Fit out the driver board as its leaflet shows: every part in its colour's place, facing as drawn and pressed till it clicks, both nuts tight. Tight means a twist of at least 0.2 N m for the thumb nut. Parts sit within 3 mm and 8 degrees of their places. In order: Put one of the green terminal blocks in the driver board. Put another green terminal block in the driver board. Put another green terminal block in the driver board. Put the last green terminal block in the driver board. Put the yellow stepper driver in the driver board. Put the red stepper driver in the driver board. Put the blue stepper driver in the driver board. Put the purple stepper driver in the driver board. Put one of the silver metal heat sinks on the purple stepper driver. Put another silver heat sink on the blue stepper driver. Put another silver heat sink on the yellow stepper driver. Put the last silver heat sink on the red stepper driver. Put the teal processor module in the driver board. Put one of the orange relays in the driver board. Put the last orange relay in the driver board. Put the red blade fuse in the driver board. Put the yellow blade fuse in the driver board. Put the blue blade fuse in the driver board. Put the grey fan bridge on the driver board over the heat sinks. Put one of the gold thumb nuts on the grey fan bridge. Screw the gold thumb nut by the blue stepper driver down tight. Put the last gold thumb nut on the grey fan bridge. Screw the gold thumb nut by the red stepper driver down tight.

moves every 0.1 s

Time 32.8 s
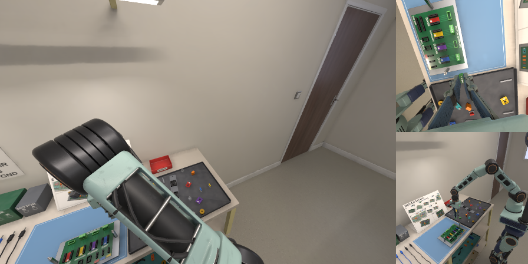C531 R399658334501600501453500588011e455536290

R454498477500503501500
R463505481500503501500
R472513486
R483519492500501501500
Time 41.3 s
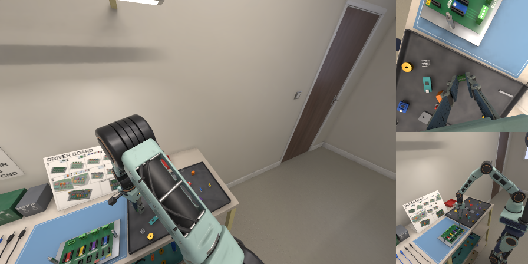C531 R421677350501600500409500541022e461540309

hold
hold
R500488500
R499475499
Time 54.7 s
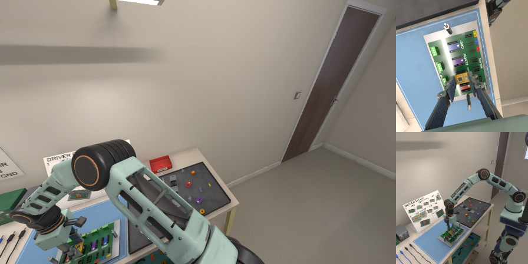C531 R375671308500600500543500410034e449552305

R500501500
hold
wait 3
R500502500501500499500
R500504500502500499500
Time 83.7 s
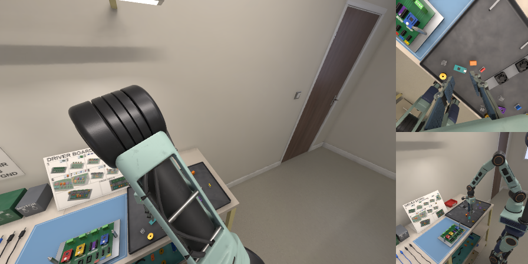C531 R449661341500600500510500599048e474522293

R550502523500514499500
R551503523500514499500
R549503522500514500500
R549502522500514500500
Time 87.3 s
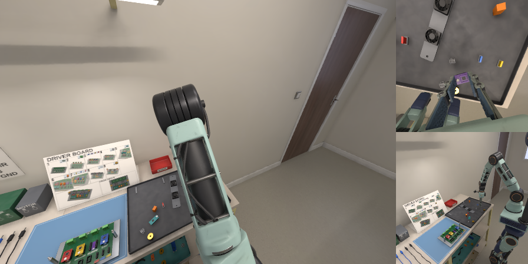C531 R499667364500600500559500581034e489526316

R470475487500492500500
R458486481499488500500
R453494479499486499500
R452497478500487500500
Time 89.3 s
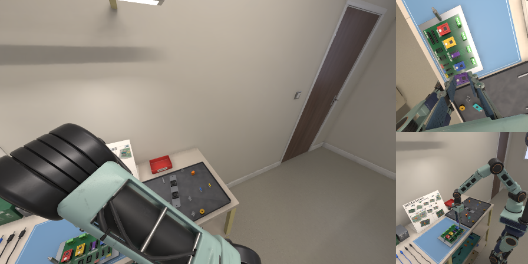C531 R397658318501600500467500595034e456532281

R461506483500488500500
R471514487500491501500
R481519492
R489520496
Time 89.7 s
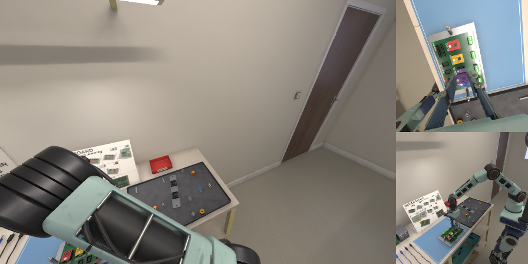C531 R386664313501600500458500591034e448541280

R496518498500499501500
R499514499
R500509500
R500505500
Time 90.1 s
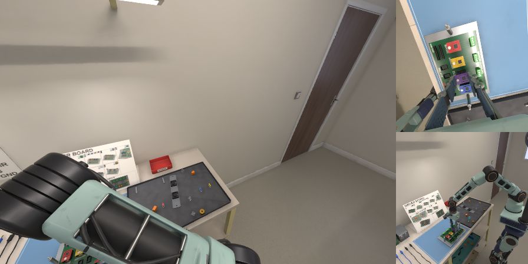C531 R385670313501600500457500590034e446544280

R500503501
R500502501
R500501500
hold
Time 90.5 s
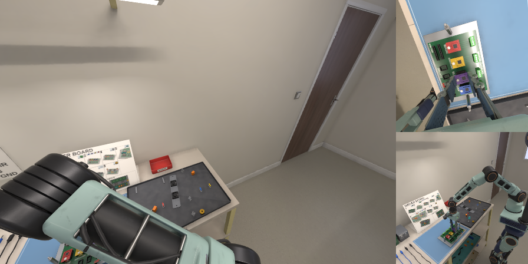C531 R385671313501600500457500590034e445545281

hold
hold
R500501500
hold
R500500500
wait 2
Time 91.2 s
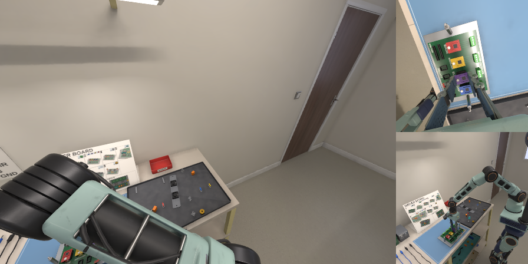C531 R385671313500600500457500590034e445545280

hold
R500502500
R501503501499500501500
R501506501
R501507500
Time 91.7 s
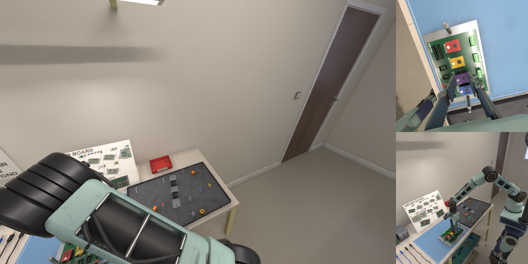C531 R386672313500600500457500590034e445545281

R500507498
R500506497
R499507499
R498508502
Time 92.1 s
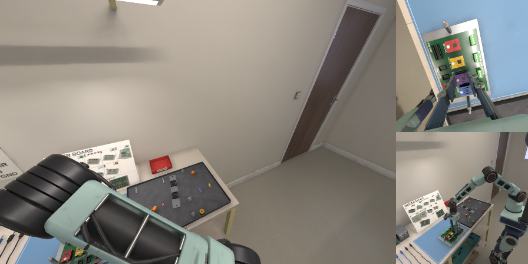C531 R385673313500600500457500590034e444546281

R498509502
R499510501
R499513500500500501500
R499515499
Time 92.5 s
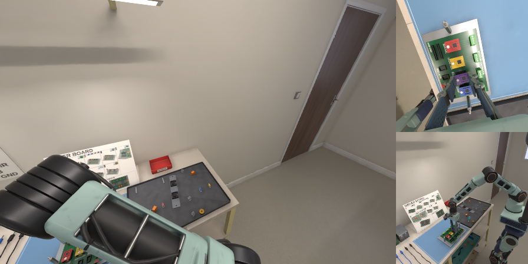C531 R385673313500600500457500590034e443546282

R500516499
hold
hold
R500506500
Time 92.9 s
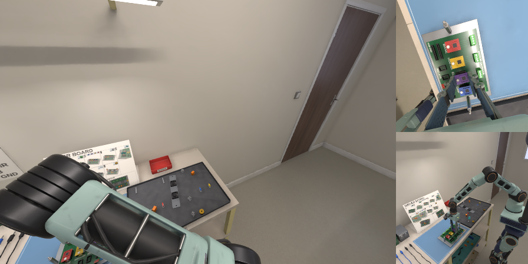C531 R385673313499600500457500590034e443546282

R500497500
R501495500
hold
R500499500
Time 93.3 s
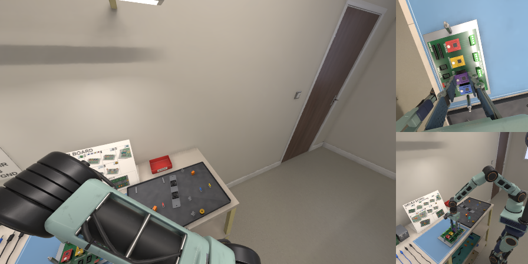C531 R386671313499600500457500590034e445544281

hold
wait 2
R500499500
R499498500
hold
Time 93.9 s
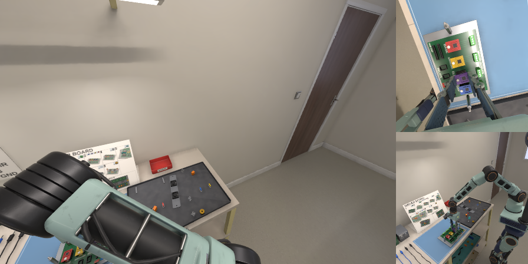C531 R386671313499600500457500590034e446544281

R500499500
R500499500
hold
hold
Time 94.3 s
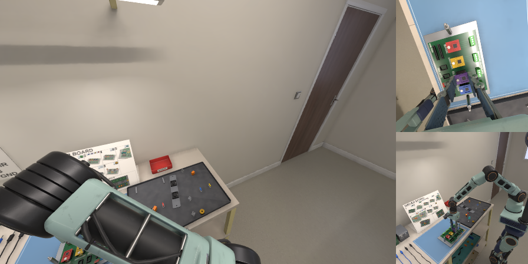C531 R386670313499600500457500590034e446544281

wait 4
R500503499500500499500
R499505499
R499507500
R500508500
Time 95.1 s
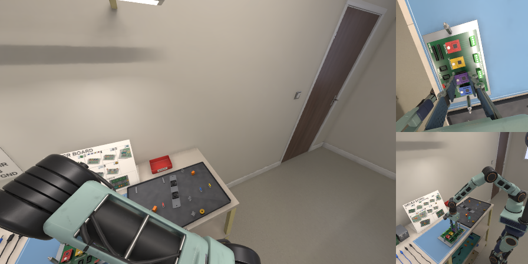C531 R385672313500600500457500590034e445546281

R501507498
R501506497
R500507500
R499507502
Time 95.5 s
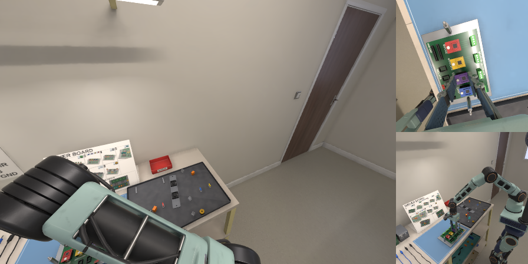C531 R385673313500600500457500590034e444546281

R499507502
R499509502
R500511501
R500513500
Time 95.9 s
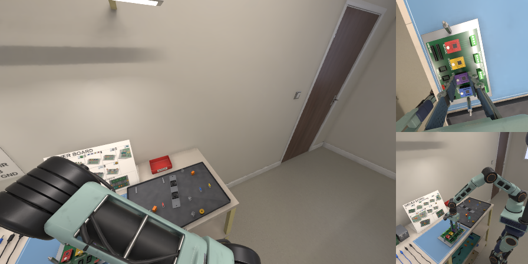C531 R385674313500600500457500590034e443547282

R500512500
hold
hold
R500504500
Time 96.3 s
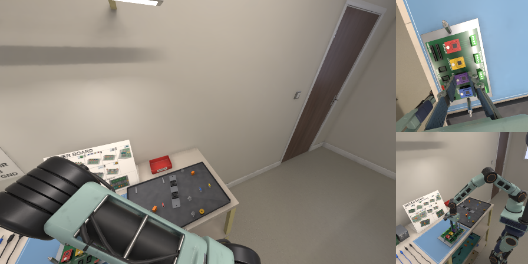C531 R385674313500600500457500590034e443547282

R500499499
R500498499
hold
hold
R500497500500500500510
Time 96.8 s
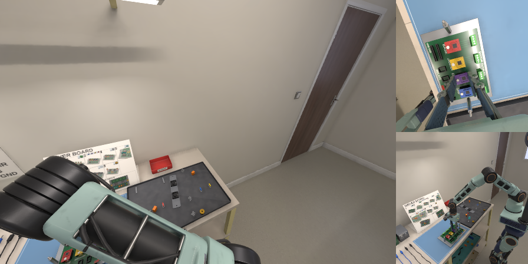C531 R385674312500600500457500590034e444546281

R500497499500500500508
hold
R501501500
hold
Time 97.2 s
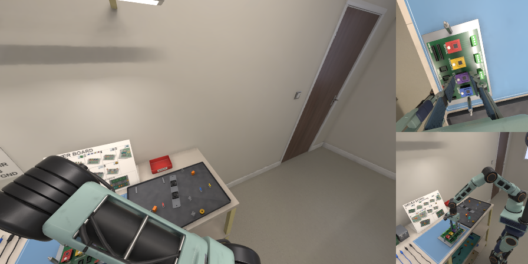C531 R386673312500600500457500590042e444546281

hold
hold
R500488501
R502475501
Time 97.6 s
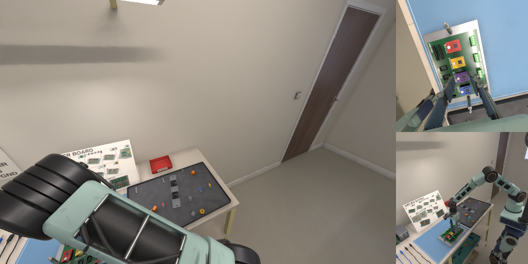C531 R386670313500600500457500590042e445545281

R511468503500498500500
R521472506500494499497
R533483511500489499500
R543494514500486500495
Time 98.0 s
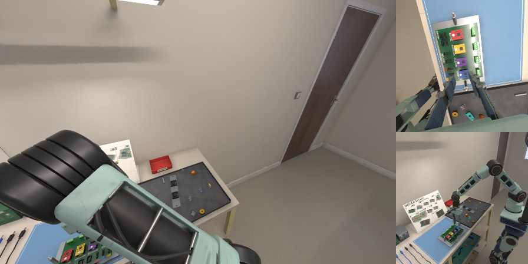C531 R397660316500600500446500584038e454535281

R548501515500485500500
R549503514500485499500
R549503515500484499500
R549504515500484499495
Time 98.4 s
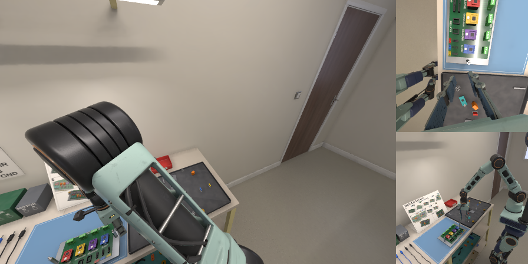C531 R418661322500600501428499569035e465526287

R547507514500485499500
R541511513500487499500
R527517508499492499500
R512519504
